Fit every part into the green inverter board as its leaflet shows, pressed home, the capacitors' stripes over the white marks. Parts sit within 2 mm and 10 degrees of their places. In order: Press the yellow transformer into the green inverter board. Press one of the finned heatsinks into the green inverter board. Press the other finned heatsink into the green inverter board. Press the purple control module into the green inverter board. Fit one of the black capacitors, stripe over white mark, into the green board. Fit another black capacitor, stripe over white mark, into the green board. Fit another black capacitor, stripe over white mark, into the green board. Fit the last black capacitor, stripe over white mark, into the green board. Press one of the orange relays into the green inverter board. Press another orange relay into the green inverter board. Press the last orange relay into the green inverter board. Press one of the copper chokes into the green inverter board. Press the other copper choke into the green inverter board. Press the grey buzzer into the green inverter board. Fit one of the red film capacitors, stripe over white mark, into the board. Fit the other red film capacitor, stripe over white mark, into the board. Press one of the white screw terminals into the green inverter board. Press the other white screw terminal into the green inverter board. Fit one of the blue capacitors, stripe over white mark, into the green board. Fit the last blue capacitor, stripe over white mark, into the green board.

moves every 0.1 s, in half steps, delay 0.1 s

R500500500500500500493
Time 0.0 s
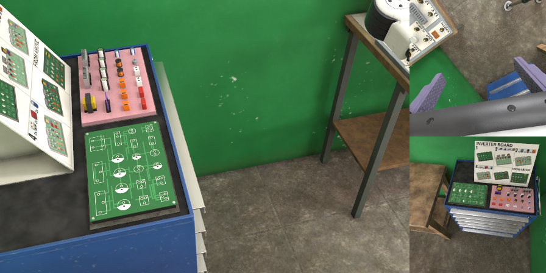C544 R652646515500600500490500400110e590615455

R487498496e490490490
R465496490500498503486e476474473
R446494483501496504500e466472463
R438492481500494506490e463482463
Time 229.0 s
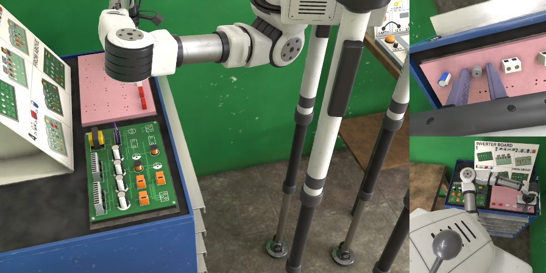C544 R441690522500600500523500403027e458623434

hold
hold
R499500501
R499498501500500500473
hold
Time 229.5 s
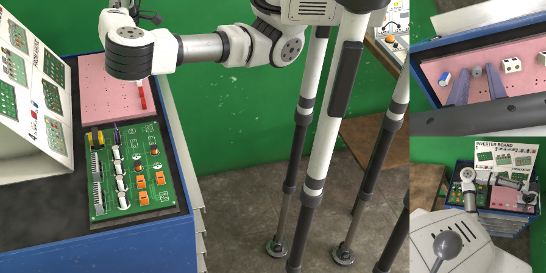C544 R441690522500600500523500403027e458623434

R500498500
hold
hold
hold
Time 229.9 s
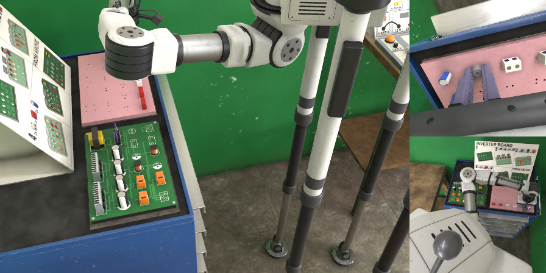C544 R441690522500600500523500403014e458622434

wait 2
R500492500
R500484500
R500478500
R501474501
R500470500
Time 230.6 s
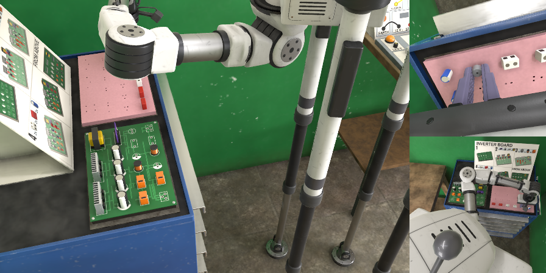C544 R441686522500600500523500403014e458621434

R500466494
R501468484
R503474472e518484476
R504482462e524488467
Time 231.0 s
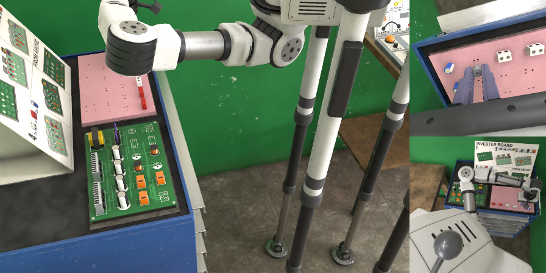C544 R441680520500600500523500403014e461618431

R505490452e528494460
R505496446e531502455
R505498441e537504452
R505502435e542506446
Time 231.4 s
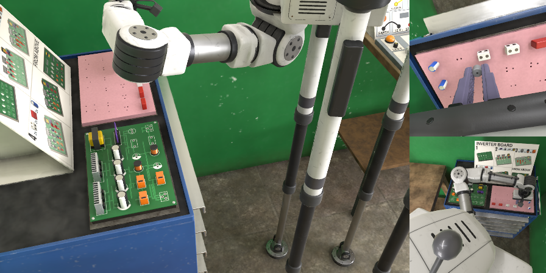C544 R442678510500600500523500403014e467618422

R508502429e548506443
R508500424e553506443
R508500421e559510443
R508498421e561510447
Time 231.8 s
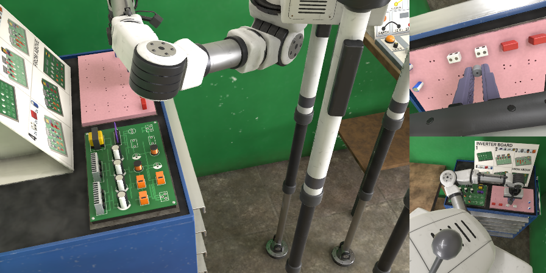C544 R444678495499600500523500403014e478619409

R508498424e561510453
R508500429e558508459
R508502435e554510463
R507500439e551508469
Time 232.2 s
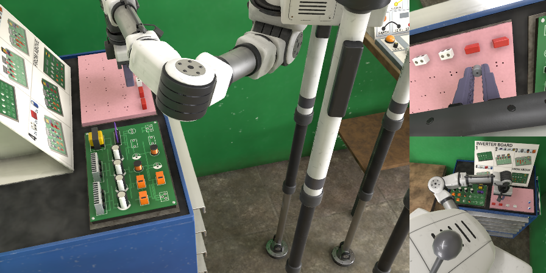C544 R445678480500600500523500403014e491621400

R505502441e551510471
R507500442e549510476
R507500445e548508477
R505498446
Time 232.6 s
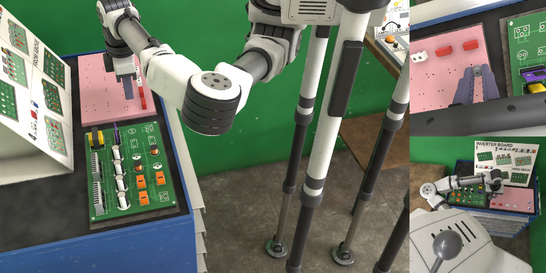C544 R446678467500600500523500403014e501624394

R505498449
R505500455
R504502459
R503504463
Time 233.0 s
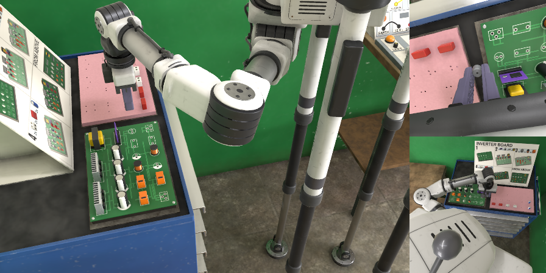C544 R448678457500600500523500403014e510626391

R501508465
R500514469
R501518476e518506496
R501520484
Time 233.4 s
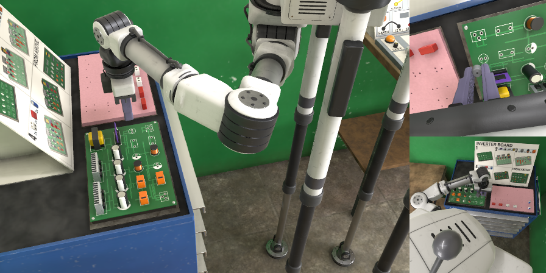C544 R448680451500600500523500403014e514628389

R503522491
R500520497
R501516499
R500512500
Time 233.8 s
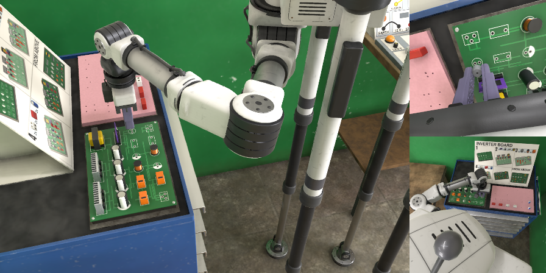C544 R448684449500600500523500403014e515630388

R500510500
hold
R500502500
hold
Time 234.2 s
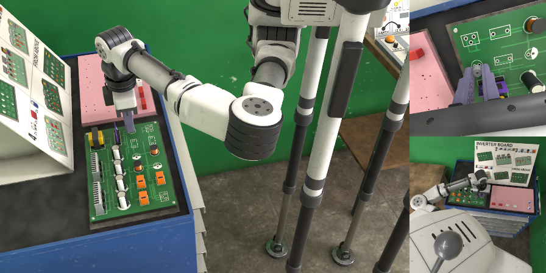C544 R448686449500600500523500403014e515631388

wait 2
R500502500
R500504500
R501506501
R501506501
hold
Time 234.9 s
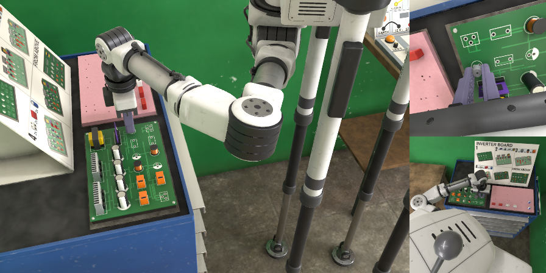C544 R448687449500600500523500403014e515631388

hold
hold
R500502500
R500506500
R500510500
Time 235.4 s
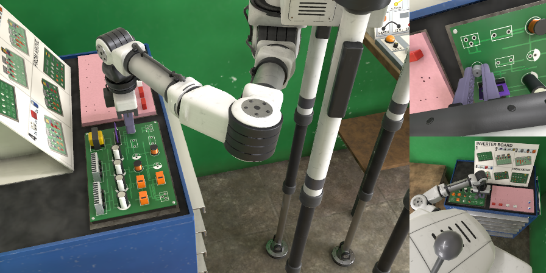C544 R448687449500600500523500403014e515631388

R500510500
R500510500
R500510500
R500510500
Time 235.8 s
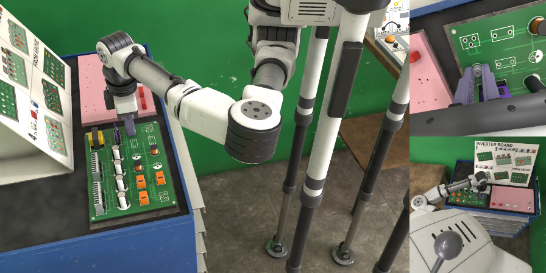C544 R448689449499600500523500403014e515632388

hold
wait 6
R500502500
hold
R501502499
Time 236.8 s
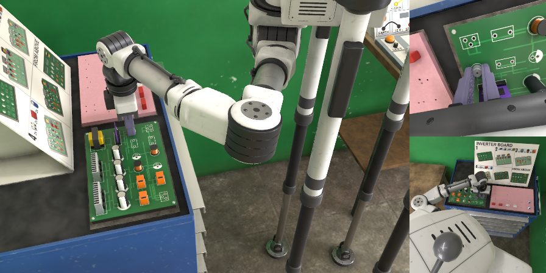C544 R448689449500600500523500403014e515632388

R501500499
R501498499
hold
hold
hold
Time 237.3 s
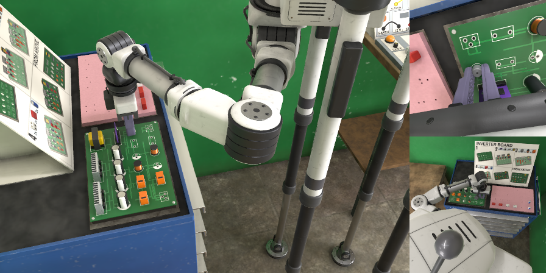C544 R448689449500600500523500403014e515632388

hold
R500500500
hold
hold
hold
R500500500500500500514
R500500500500500500510
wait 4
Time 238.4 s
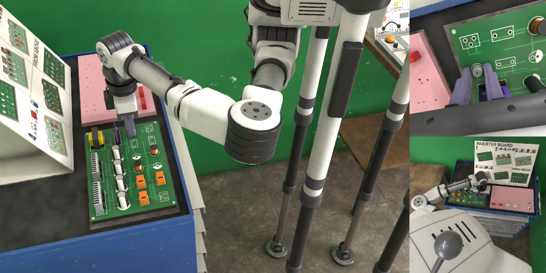C544 R448689449500600500523500403024e515632388

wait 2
R500494500
R501486501
R501478501
R501474501500500500504
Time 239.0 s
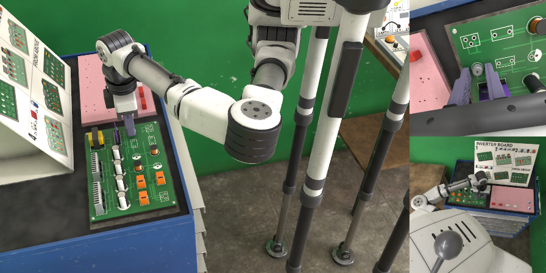C544 R448687449500600500523500403024e515631388

R500470506
R503470514500500500505
R506478525
R509488537499500499505
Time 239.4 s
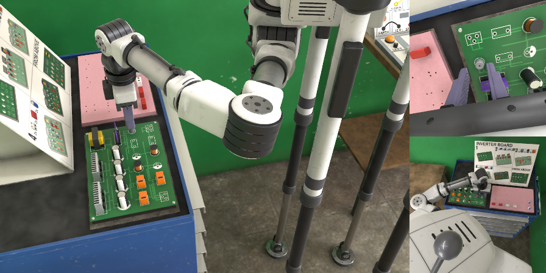C544 R449681451499600500523500403029e514629389

R510494544e473484510
R512496548e473484510
R512496548e472490509
R510498547e470492510
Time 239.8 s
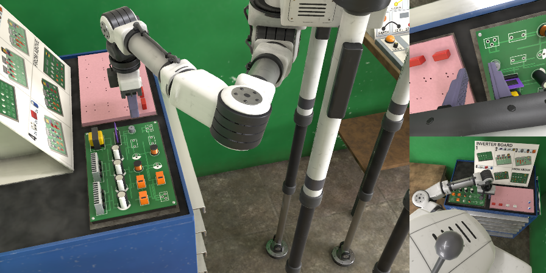C544 R451680460500600499524499403034e508626391

R507502541e473494510
R507504538501500499505e475496509
R507506535e475496509
R507512532
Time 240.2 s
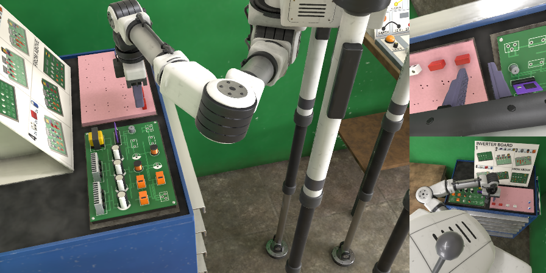C544 R453680469500600500523500403034e502624394

R504520524501500501497
R503526517
R501528507
R499524501
